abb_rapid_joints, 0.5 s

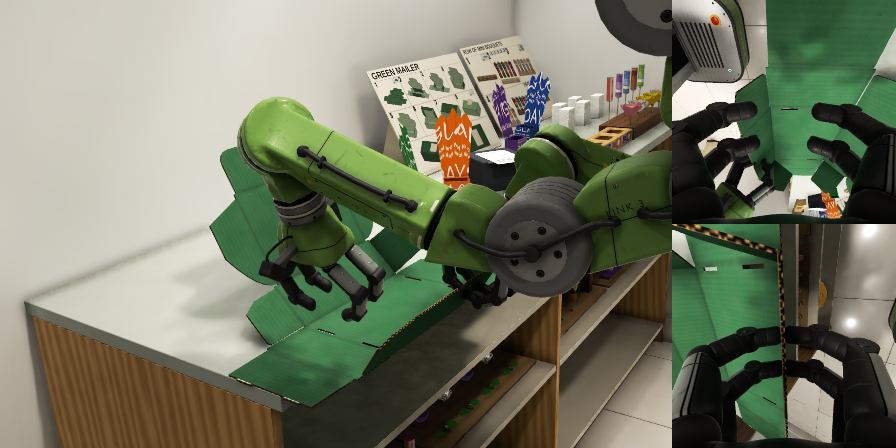R joints -34 -31 37 106 131 103 -1, 426 -48 836, 52 1 -86, -86 -2 -52, 0, tips 18 -7 130, 18 7 130, -18 7 130, -18 -8 130. L joints 12 -20 74 58 137 153 -66, 468 193 898, 1 -34 -94, 100 1 0, 46, tips 18 31 131, 18 -31 130, -18 -31 130, -18 31 131. Torso joints 693. Base. Camera -118 853 1297, 63 -71 -31, -76 -64 -7
T_ROB_R: MoveAbsJ [-34.4,-31.2,36.6,106.5,131.1,103.2,-1.5], vmax, fine, tool0;
T_ROB_R: g_MoveTo 0.0;
T_ROB_R: Set_thumb [18.4,-7.3,129.6];
T_ROB_R: Set_index [18.4,6.6,130.2];
T_ROB_R: Set_middle [-18.4,6.8,130.2];
T_ROB_R: Set_ring [-18.4,-7.5,130.0];
T_ROB_L: MoveAbsJ [11.8,-20.2,74.2,58.4,137.4,152.8,-66.5], vmax, fine, tool0;
T_ROB_L: g_MoveTo 46.2;
T_ROB_L: Set_thumb [18.2,31.2,130.8];
T_ROB_L: Set_index [18.4,-31.0,130.4];
T_ROB_L: Set_middle [-18.4,-30.6,130.3];
T_ROB_L: Set_ring [-18.4,31.1,130.6];
Set_torso [692.8];
Set_base [0.0,0.0,0.0];

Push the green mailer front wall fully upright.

T_ROB_R: MoveAbsJ [-24.0,-16.0,49.2,81.2,126.1,135.2,-30.0], vmax, fine, tool0;
T_ROB_R: Set_thumb [18.4,3.0,121.7];
T_ROB_R: Set_index [18.4,-13.5,115.5];
T_ROB_R: Set_middle [-18.4,-13.5,115.7];
T_ROB_R: Set_ring [-18.4,12.5,116.2];
T_ROB_L: Set_index [18.4,-30.8,130.2];
T_ROB_L: Set_middle [-18.4,-31.3,130.5];
T_ROB_L: Set_ring [-18.4,31.4,130.4];
Set_base [0.1,0.0,0.0];
